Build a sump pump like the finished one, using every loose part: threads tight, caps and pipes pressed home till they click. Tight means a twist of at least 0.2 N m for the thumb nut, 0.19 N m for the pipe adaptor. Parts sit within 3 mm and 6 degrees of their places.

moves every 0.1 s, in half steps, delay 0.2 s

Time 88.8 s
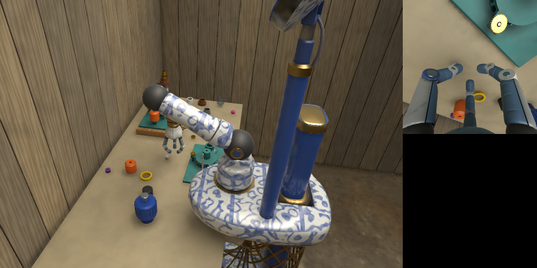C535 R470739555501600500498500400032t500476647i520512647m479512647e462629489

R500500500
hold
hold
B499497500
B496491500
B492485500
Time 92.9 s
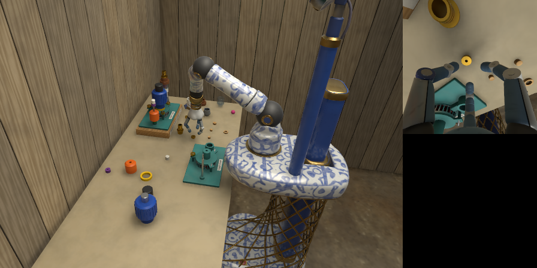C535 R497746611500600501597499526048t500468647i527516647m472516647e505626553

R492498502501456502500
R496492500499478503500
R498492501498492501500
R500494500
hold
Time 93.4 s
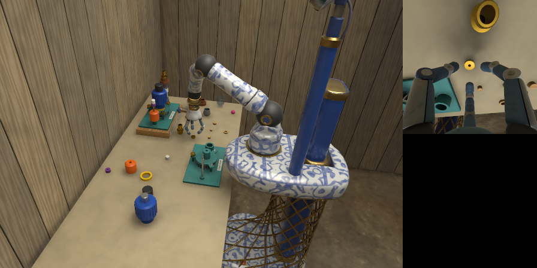C535 R494747612499600501575500566048t500468647i527516647m472516647e508625557

hold
hold
R499520498
R499540498
R500542500502500499500
R500532500
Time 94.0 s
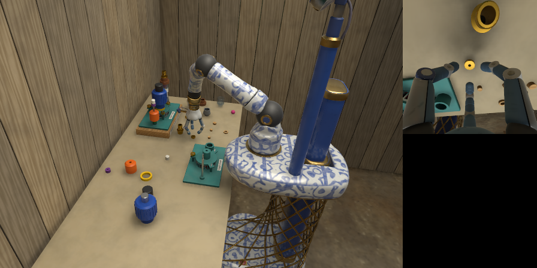C535 R494748611500600500575500566048t500468647i527516647m472516647e507626557

R499522498
R500514500
hold
hold
hold
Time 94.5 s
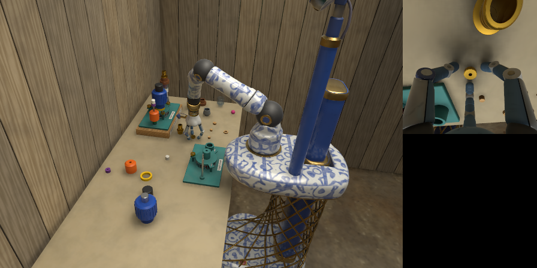C535 R494756611500600501575499566048t500468647i527516647m472516647e506632559

R501500502t500506500i496497500m505498500
hold
R501500502t500506500i496497500m504498500
Rt500506500i496498500m504497500
Rt500506500i496498500m504497500
Rt500506500i496498500m504497500
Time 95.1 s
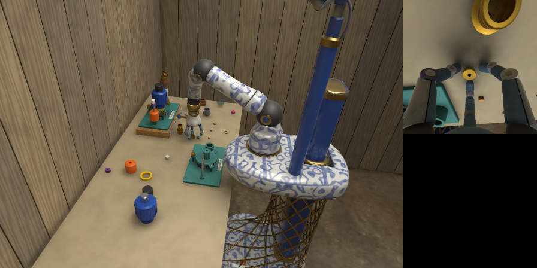C535 R494756612500600501575499566038t500474647i524513647m477514647e506632560

Rt500506500i496497500m505498500
Rt500506500i496497500m505498500
Rt500506500i496498500m505498500
Rt500501500i495498500m500499500
Rt500504498i496498498m505497498
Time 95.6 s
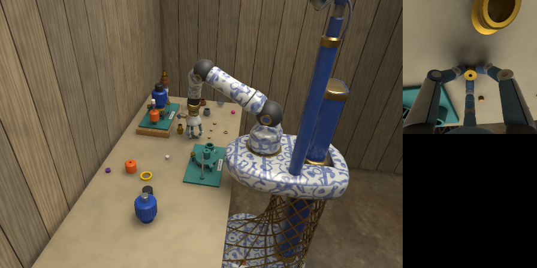C535 R494756612500600501575499566023t500483647i518510647m482511647e506632560

Rt500509495i490494494m511493494
Rt500511494i489493493m513492493
Rt500510495
hold
Ri489494495
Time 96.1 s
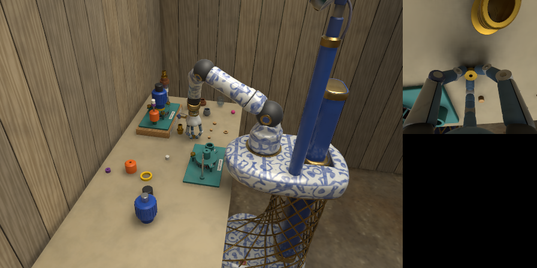C535 R494756612500600501575499566020t500485647i516509646m484510647e506632560

R500496500
R500478500
R500456500
R500434500
R502424499
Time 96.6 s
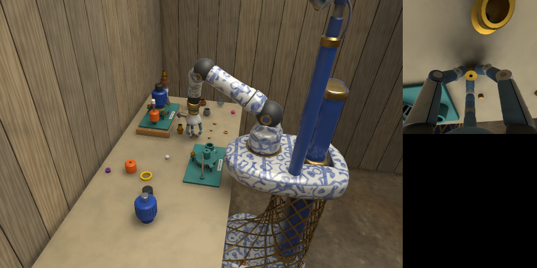C535 R494753612500600501575499566019t500485646i516509646m484510647e506630559

R502436499t500510495i487492493m514491492
R500458500t500512495i486491493m515490492
R498480501t500512494i485491492m516490491
hold
Rt500511495i487493494m513491493
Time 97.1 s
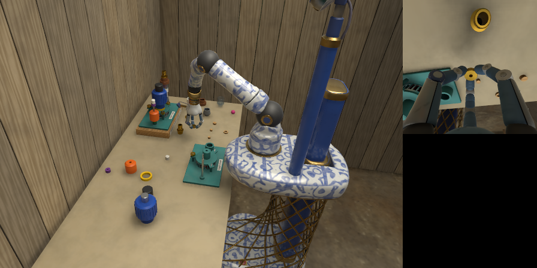C535 R494738612500600501575499566019t500485647i516509646m484510646e509620554

Rt500509496i489494495m511492494
hold
hold
B500498500
B499495500
R501500502 B497490500
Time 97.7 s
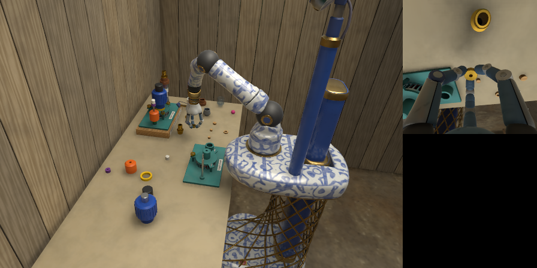C535 R494738612500600501575499566019t500485647i516509646m484510646e509619553

B496483500
B495478500
B494473500
B493469500
B492464499
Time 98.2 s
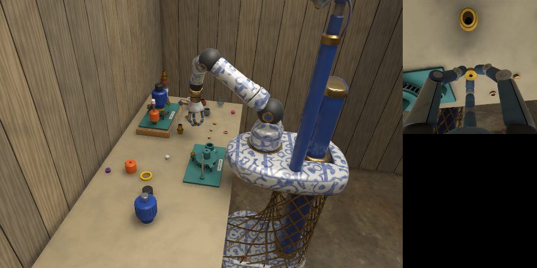C535 R497738619500600501575499566019t500485647i516509646m484510646e512619560

B491460499
B491457500
B490454500
B489452500
B489451500
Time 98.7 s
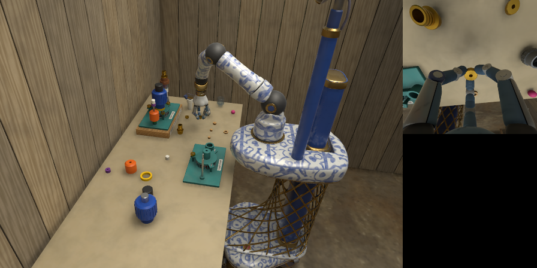C535 R504738638500600501575499566019t500485647i516509646m484510646e519619580

B489450499
B489451499
B489451500
B489452500
B490454500
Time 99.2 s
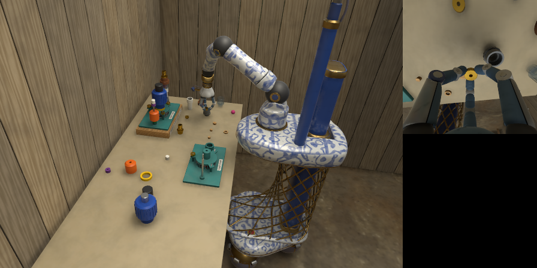C535 R514738665500600501575499566019t500485647i516509646m484510646e529619606

B491457499
B491461499
B492464500
B493468500
B494472500
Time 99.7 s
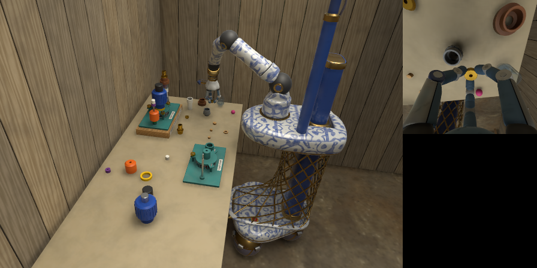C535 R523738688500600501575499566019t500485647i516509646m484510646e538619630

B495478500
B496484500
B497489500
B499494500
hold
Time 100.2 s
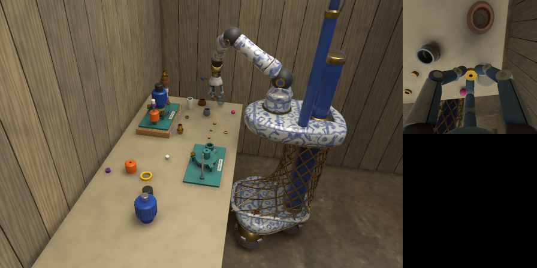C535 R528738702500600501575499566019t500485647i516509646m484510646e543619643

hold
hold
hold
hold
R499472491500492500500
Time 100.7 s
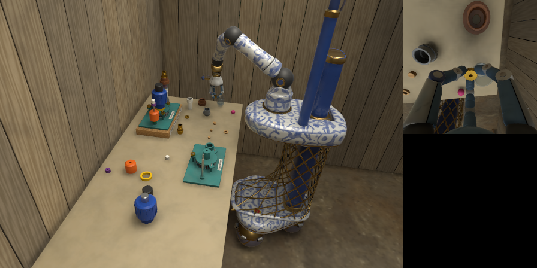C535 R529738703500600501575499566019t500485647i516509646m484510646e543619645

R499450479500480500500
R499454453500452500500i488493494m512492494
R496470429500424500500t500511495i486492493m514491493
R495484416499410498500t500512494i484491491m516490491
R495494409499406498500t500513494
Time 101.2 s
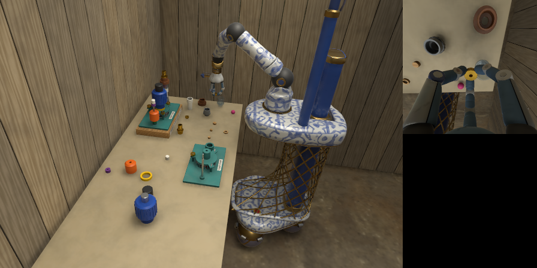C535 R528730698500600501561499579019t500485647i516509646m484510646e547612640

R493498410499408498500
R493496413497408499500
R494496412497406499500
R494498412500406500500
R493496413500406500500
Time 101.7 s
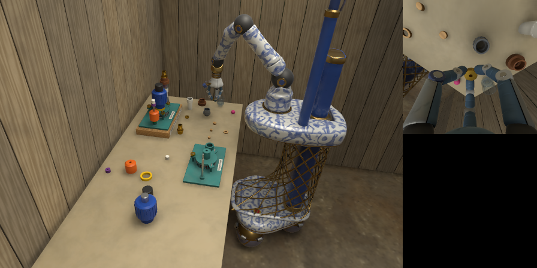C535 R527728673499600501478499598019t500485647i516509646m484510646e555600632

R494496414497406499500
R495498413497408499500
R495498413499408498500
R497498412500406500500
R497498412498408501500
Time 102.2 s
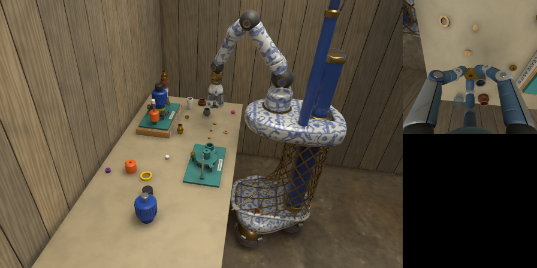C535 R525727649499600500410499543019t500485647i516509646m484510646e560594626

R496496411497408499500
R495496409499406498500
R496498411500406500500
R495498413500408500500
R495496413499408498500
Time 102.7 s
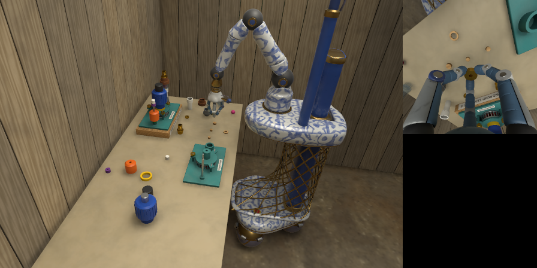C535 R524727624500600499411499455019t500485647i516509646m484510646e562592619

R494494412499406498500
R491494414498408501500
R493494413497408499500
R493494413497408499500
R494494412498408501500e487510475
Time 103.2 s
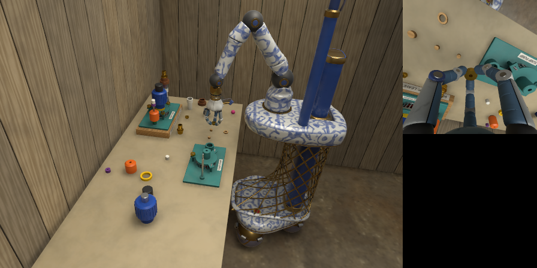C535 R523725600501600500480500402019t500485647i516509646m484510646e561592613

R497496412500408500500
R497496412500406500500
R495498413498406501500
R494498412498406501500
R494498412497408499500
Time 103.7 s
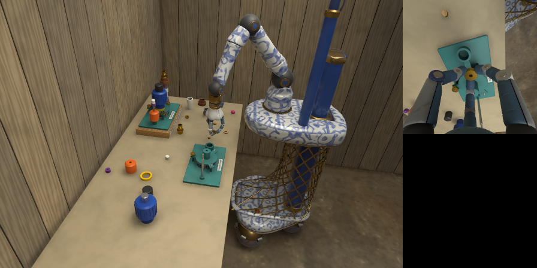C535 R522724576501600501564500423019t500485647i516509646m484510646e557596607

R494496414499408498500
R493496413498406501500
R493498410498408501500
R494508419498418501500
R494522433498430501500
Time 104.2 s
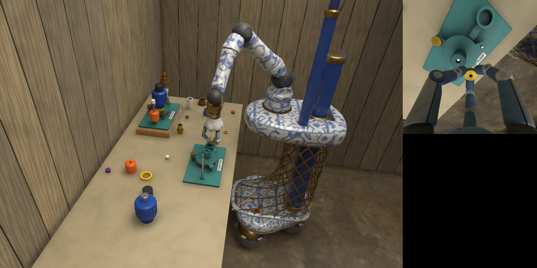C535 R520724551501600501600499503019t500485647i516509646m484510646e548604602

R494542457498452501500
R497556476498476501500
R499546491498492501500
R502528499
R501516502
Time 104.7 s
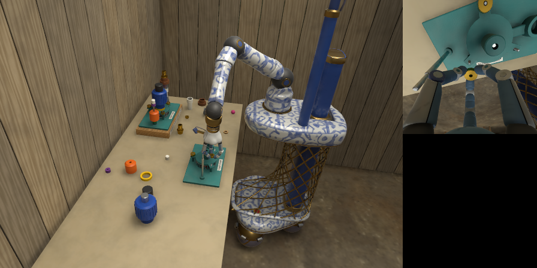C535 R518732536501600501583498556019t500485647i516509646m484510646e539618594

R501510502t500509496i489494495m512492494
hold
hold
hold
hold
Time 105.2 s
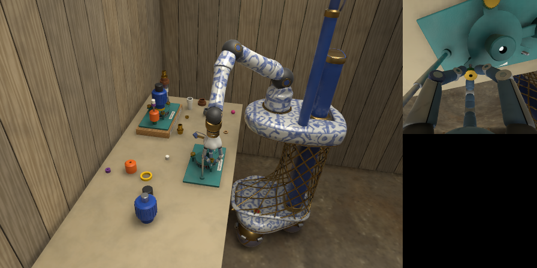C535 R518737535500600501583499556019t500485647i516509646m484510646e538620592

R500508500
R498516501
R498518501
R500518500
R502518499
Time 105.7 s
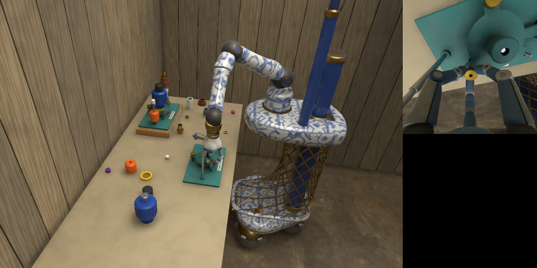C535 R518739535500600501583499556019t500485647i516509646m484510646e538621592

R501516502
R501508502
hold
Rt500510495i487493493m513491493
Rt500512495i485492492m515491492
R502502499500508500500t500513494i484492491m516490491
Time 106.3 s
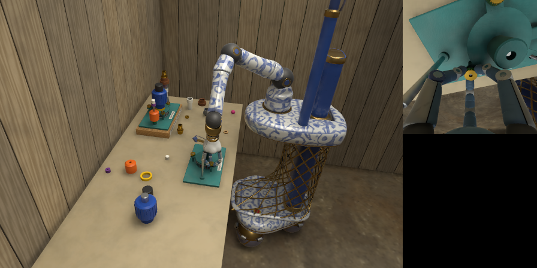C535 R518743535500600501583499556019t500485647i516509646m484509646e537623590

R502502499500546500500
R503502501500586500500
R503502501500606500500
R502500499500610500500
R502502499500610500500
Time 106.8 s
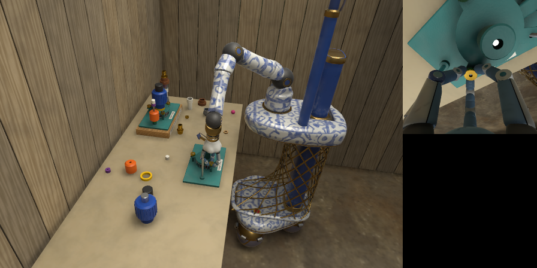C535 R518743536500600500599500516019t500485647i517508646m485510646e538622588

R502502499500610500500
R503500498500612500500
R503502498499612498500
R503500498499612498500
R501500497500610500500e529492463
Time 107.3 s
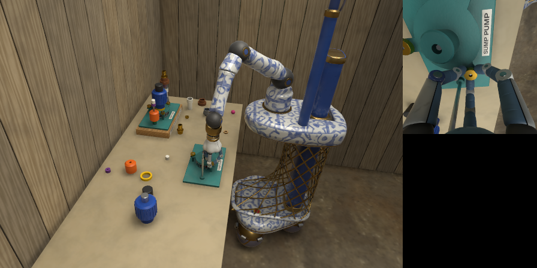C535 R518743536500600500563500422019t500484647i517508646m485509646e545617580

R501502497500610500500
R501502497500610500500
R501502497500610500500
R500502496500612500500
R500502496498612501500
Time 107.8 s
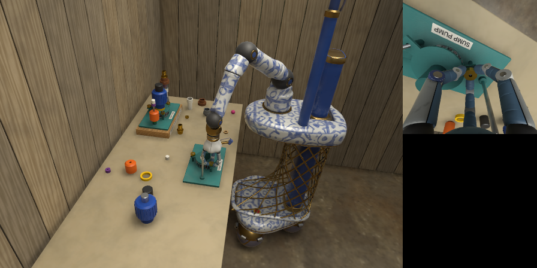C535 R519743535500600500464500407019t500484647i517508646m485509646e551615572

R498500497498610501500t500514493i484494492m514490491
R498500497500610500500
R499502498500610500500
R499502498498610501500
R497502499499612503500
